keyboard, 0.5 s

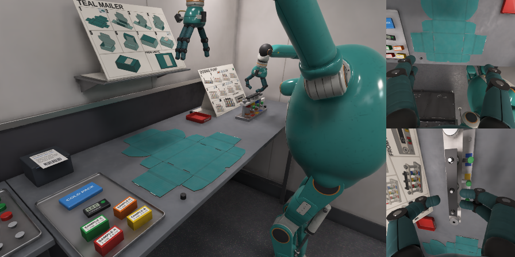R 365 309 1349, -14 98 15, 77 20 -60, 33, tips 0 -27 130, 12 23 130, -12 23 131. L 5 64 841, -1 100 0, 63 1 78, 126, tips 0 75 145, 12 -74 147, -12 -74 147. Base. Camera 461, 0 38 92, 100 0 0

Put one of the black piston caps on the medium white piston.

R> r5 thumb 0 1 0
